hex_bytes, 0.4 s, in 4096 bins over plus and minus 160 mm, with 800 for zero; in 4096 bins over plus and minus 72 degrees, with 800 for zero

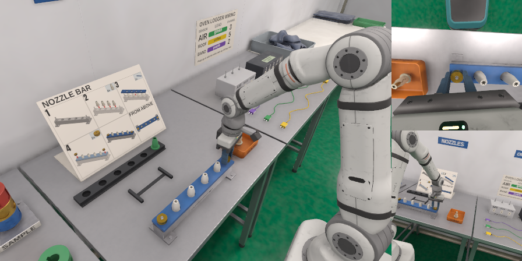R 140 640 670, 0 100 0, -52 0 -85, 29. Base. Camera 716, 3 61 79, 100 -4 0

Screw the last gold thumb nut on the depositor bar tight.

80C80A80280F7FFDB1D74800800800
